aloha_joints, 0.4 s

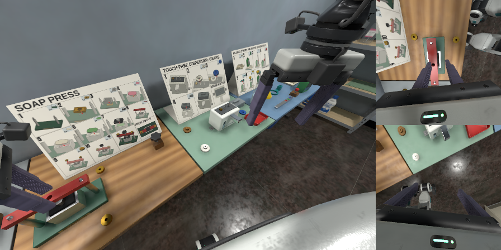R joints -6 117 29 121 -56 93 -123, 321 -330 1047, 0 0 -100, -28 -96 0, 128. L joints 113 69 -104 127 100 -91 -7, 352 286 925, 1 0 -100, -90 -44 -1, 45. Torso joints 305. Base. Camera 148 -25 1277, 68 -22 -70, -30 -95 0
[1.975, 1.210, -1.824, 2.215, 1.751, -1.589, -0.128, 0.35, -0.109, 2.046, 0.513, 2.111, -0.969, 1.628, -2.147, 1.00, 0.305, 0.000, 0.000, 0.000]

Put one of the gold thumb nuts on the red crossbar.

[1.964, 1.100, -1.868, 2.381, 1.733, -1.485, 0.676, 0.36, -0.110, 2.045, 0.512, 2.111, -0.971, 1.628, -2.148, 1.00, 0.305, 0.000, 0.000, 0.000]
